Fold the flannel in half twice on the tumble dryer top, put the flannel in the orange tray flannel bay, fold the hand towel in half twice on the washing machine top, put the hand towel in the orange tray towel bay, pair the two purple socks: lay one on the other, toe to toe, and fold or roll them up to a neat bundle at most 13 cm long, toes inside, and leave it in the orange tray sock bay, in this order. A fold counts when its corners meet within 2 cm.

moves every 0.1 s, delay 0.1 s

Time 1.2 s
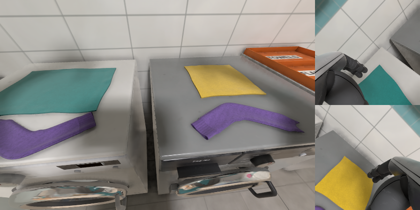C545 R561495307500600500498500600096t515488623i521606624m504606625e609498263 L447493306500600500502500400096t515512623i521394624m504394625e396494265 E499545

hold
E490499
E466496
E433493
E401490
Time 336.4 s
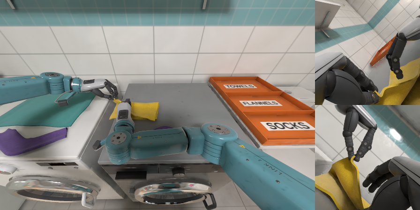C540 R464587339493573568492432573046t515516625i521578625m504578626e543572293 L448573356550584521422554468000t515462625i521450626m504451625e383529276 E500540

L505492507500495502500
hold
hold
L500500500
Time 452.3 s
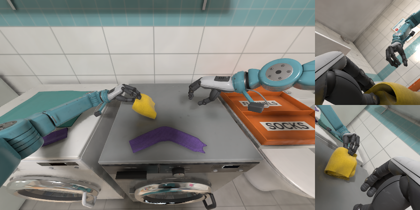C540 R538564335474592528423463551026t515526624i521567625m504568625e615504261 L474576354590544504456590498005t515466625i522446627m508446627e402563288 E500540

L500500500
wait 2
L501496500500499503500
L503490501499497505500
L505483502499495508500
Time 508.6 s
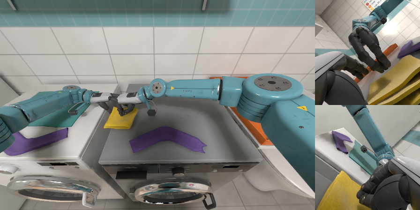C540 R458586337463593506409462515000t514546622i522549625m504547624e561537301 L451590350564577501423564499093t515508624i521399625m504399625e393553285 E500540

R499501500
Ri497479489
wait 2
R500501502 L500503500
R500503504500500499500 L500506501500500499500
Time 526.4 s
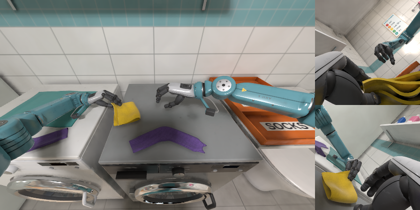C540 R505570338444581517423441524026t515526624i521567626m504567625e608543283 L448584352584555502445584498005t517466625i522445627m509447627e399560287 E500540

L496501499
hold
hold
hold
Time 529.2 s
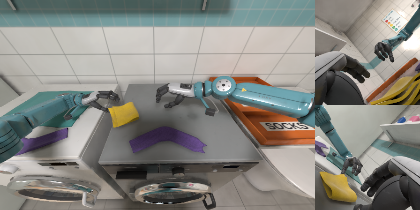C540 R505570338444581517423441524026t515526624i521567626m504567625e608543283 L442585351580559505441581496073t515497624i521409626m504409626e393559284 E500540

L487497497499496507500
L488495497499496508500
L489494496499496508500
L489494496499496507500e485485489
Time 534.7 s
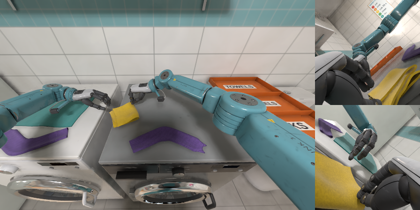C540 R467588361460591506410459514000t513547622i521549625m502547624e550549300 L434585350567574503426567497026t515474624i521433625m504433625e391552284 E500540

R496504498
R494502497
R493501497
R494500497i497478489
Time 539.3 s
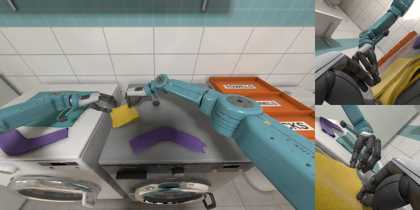C540 R462591358460591507410459515000t512547622i521547624m502547624e549550300 L440590352565574517428567481026t515474624i521433625m504433625e383553275 E500540

L511501502
L510498501
L509496501
L506493501
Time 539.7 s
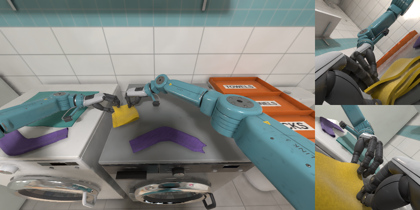C540 R462591358460591507410459515000t512547622i521547624m502547624e549550300 L445590353565574517428567481026t515474624i521433625m504433625e383553276 E500540

L503492501
L501494501
L500496500
hold
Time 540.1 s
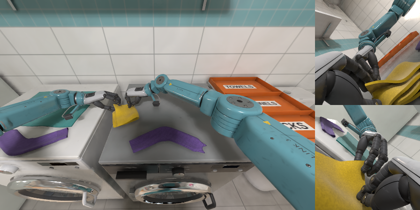C540 R462591358460591507410459515000t512547622i521547624m502547624e549550300 L445587353565574517428567481026t515474624i521433625m504433625e383552276 E500540

hold
hold
L500499499
L501498498
L501496497
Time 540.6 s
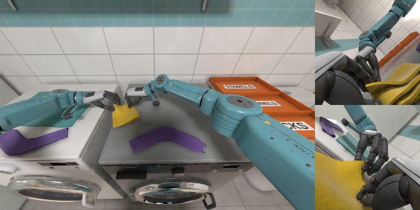C540 R462591358460591507410459515000t512547622i521547624m502547624e549550300 L446587352565574517428567481026t515474624i521433625m504433625e383552276 E500540

L500495497
L500494496
L501495496
L502496496
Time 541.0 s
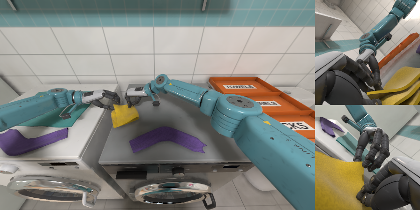C540 R462591358460591507410459515000t512547622i521547624m502547624e549550300 L446584351565574517428567481026t515474624i521433625m504433625e381550274 E500540

L503497497
L503498497
L503499498
hold
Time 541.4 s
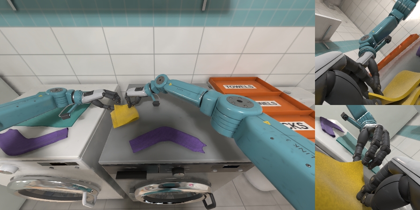C540 R462591358460591507410459515000t512547622i521547624m502547624e549550300 L447583350565574517428567481026t515474624i521433625m504433625e380550273 E500540

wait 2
R500499500 L500501499t500495500i500505500m500505500
R501497500 L499501499
R501495500 L498502499t500495500i500505500
R501494500 L498502499t500496500i500505500m500505500
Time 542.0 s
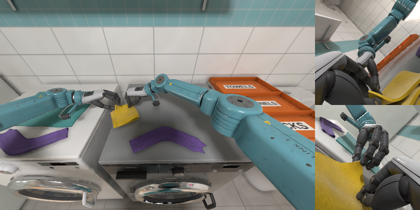C540 R463590358460591507410459515000t512547622i521547624m502547624e550550300 L447584349565574517428567481018t515470624i521437625m504437625e380550273 E500540

R501494500 L498502499t500496500i500505500m500505500
R501493501 L498502499t500496500i500505500m500505500
R501493501 L497502499t499496500i500506500m500505500
R501493500 L498502499t499496500i500505500m500505500
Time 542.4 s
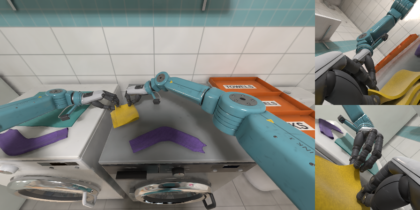C540 R463588358460591507410459515000t512547622i521547624m502547624e550548300 L446585349565574517428567481008t516466624i521442626m504442625e380550273 E500540

R501495499 L499502499t500496500i500506500m500505500
R501497500t504506498i499496498m502499500 L499501499t500495500i500506499m500505500
Lt500495500i500507499m500505500
Rt503503500i499497499m502500500 Lt500493499i500506498m500506499
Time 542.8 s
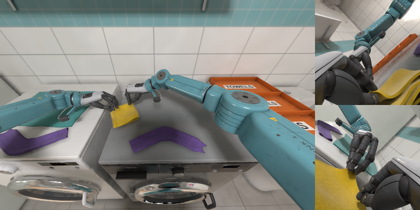C540 R463586358460591507410459515000t513546622i522549625m503548624e551547301 L445585349565574517428567481001t515464625i521447626m504447626e380551272 E500540

Rt504517493i498486494m501495497 Lt501491497m501504498
Rt504519491i498484492m501494496 Lt502477491i498514494m501508495
Rt503514494i498487494m500496497 Lt504466484i497522489m501511493
Rt504515493i498487494m501495497 Lt504463482i497525488m501513493
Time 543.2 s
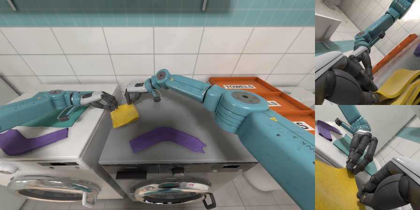C540 R463586358460591507410459515000t513547622i521551626m504549625e551547301 L445585349565574517428567481000t515462625i520448626m504449625e380551272 E500540

Rt505522489i498481491m501492496 Lm501512494
hold
Rt504523488i497481490m500492495 Lt505463482
Rt504521489i497482491 Lm503511494
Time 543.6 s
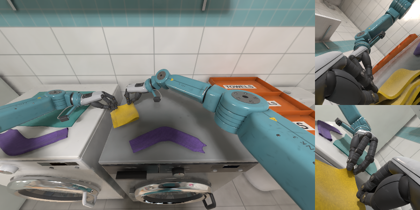C540 R463586358460591507410459515000t514548622i522550625m505549625e551547301 L445585349565574517428567481000t515461625i521450626m502451625e380551272 E500540

Ri497483491m500492495 Li497524488
Ri498483492
Ri498482491 Lm500512493
Rt505523487i497481490m501491495
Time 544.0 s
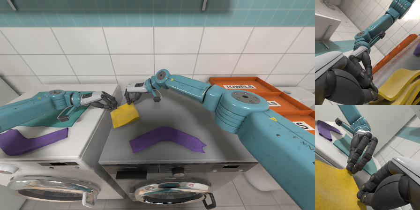C540 R463586358460591507410459515000t514549622i522550625m505549624e551547301 L445585349565574517428567481000t515458624i521452625m505451625e380551272 E500540

Rt505522489i497482491
Rt505523488i497481490m500491495 Lm502507496
Rt505525486i497480489 Li497522488
Rt504523487i497481490
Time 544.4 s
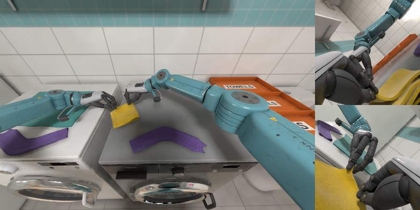C540 R463586358460591507410459515000t514549622i522549625m505549625e551547301 L445585349565574517428567481000t514455624i521452625m505455623e380551272 E500540

Rt505521489i497483491m500492495 Lm500508496
hold
L500499500
L499497501
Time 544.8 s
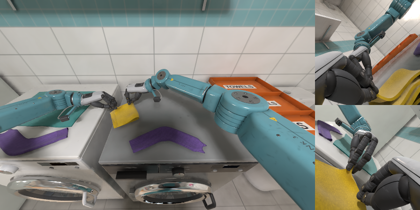C540 R463586358460591507410459515000t513549622i522548624m504549624e551547300 L445585349565574517428567481000t515455624i522452625m506455624e380551272 E500540

Rt505521489 L499495503
L499494504
Rm501491496 L498493504501500500500
L496494503
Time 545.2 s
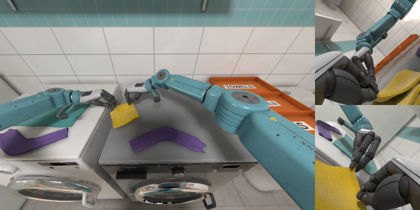C540 R463586358460591507410459515000t513549622i522548624m503549624e551547300 L445583350565574518428567481000t515455624i522452625m506455624e380550273 E500540

Rt505520489i497484492m502492496 L495497502
Rt505515493i498488494m502494497 L494501501
L493505500
Rt505519491i498485493m501492496 L493507499
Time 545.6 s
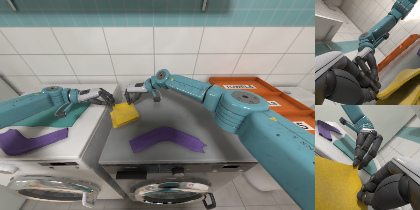C540 R463586358460591507410459515000t512549622i519548624m503550625e551547301 L442583351565574518428567482000t515455624i522452625m506455624e380550273 E500540

Rt506518491m502492496 L495508499
Rt506517492i500486494m502493496 L496508499
Rt505514493i499488494 L496508500
L496508500
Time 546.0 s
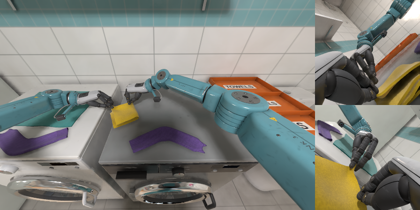C540 R463586358460591507410459515000t514549622i523547625m504550625e551547301 L440586350565574518428567482000t515455624i522452625m506455624e380551273 E500540

L498507500
Rt504519490i495489494m501492495 L498506500
Rt504520489i495489494m501491495 L498504499
Rt504521488i495487493 L499503499
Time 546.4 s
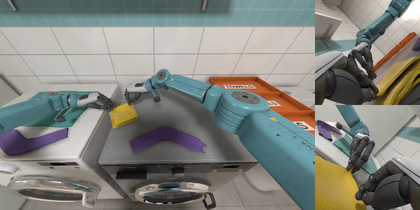C540 R463586358460591507410459515000t513551621i521546624m504550625e551547300 L439589350565574518428567482000t515455624i522452625m506455624e381552273 E500540

Rt505523487i497483491m501489494
Rt506523487i498483491m501489494
hold
hold
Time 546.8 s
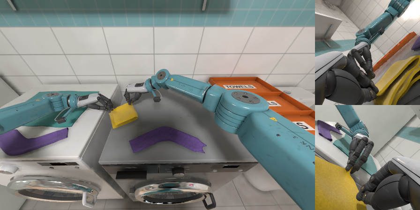C540 R463586358460591507410459515000t514550621i522546624m507551625e551547301 L439589350565574518428567482000t515455624i522452625m506455624e381553273 E500540

hold
R499500499
R498500498
R496500498
R495501498
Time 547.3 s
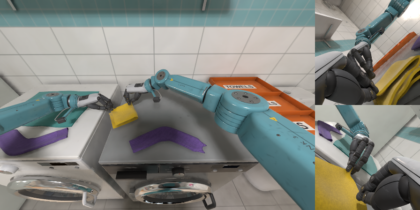C540 R462586358460591507410459515000t514550621i522546624m507551625e551547301 L439589350565574518428567482000t515455624i522452625m506455624e380553273 E500540

R494501497
R495501497
R495501496
R495501496
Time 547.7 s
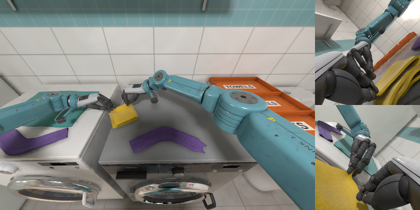C540 R460586356460591507410459515000t514550621i522546624m507551625e550547300 L439589350565574518428567482000t515455624i522452625m506455624e380553273 E500540

R495500497
R495500497
R495501497
R495502497
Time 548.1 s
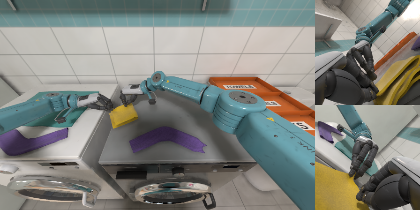C540 R458586355460591507410459515000t514550621i522546624m507551625e549547300 L439589350565574518428567482000t515455624i522452625m506455624e381553273 E500540

R496503497
R496504497
R497504497
R497504497
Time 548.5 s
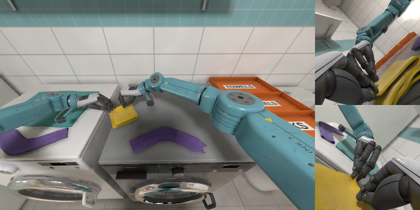C540 R456588354460591507410459515000t514550621i522546624m507551625e548548300 L439589350565574518428567482000t515455624i522452625m506455624e381553273 E500540

R498505498
R498505499
R499505499
R499505499i497482490m498487494
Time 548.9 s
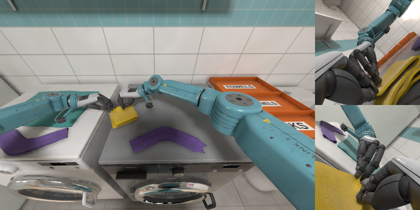C540 R456590353460591506410459515000t514550621i522546624m507551625e548549300 L439589350565574518428567482000t515455624i522452625m506455624e381553273 E500540

R499504500i496480489
hold
hold
hold
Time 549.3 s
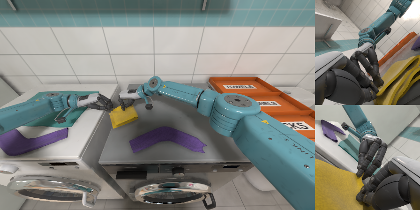C540 R455591353460591507410459515000t513551621i521544623m502548625e548549300 L439589350565574518428567482000t515455624i522452625m506455624e380553273 E500540

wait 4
L498500500499500501500
L496499499t504477488i497515492m499503497
L493499498t502498497i500496500m499491501
L491499498t501517501i501480502m499479503
L490498498t501521502i499479501m500477504
